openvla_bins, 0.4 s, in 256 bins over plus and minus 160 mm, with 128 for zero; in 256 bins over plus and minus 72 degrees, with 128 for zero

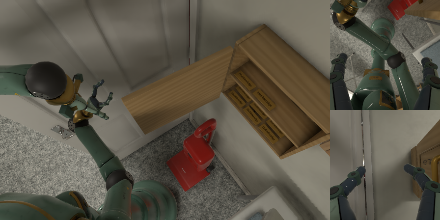R -187 -68 708, 65 -67 -36, 57 74 -36, 45, tips 0 -29 96, 0 27 97. L -196 10 561, 10 37 92, 97 15 -17, 83, tips 0 50 96, 0 -49 97. Camera 2048, -10 -37 -92

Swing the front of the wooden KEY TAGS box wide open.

122 120 132 127 124 118 255 128 117 128 128 141 128 128 128 128 128 128 128 255 128 128 128 128 128 128
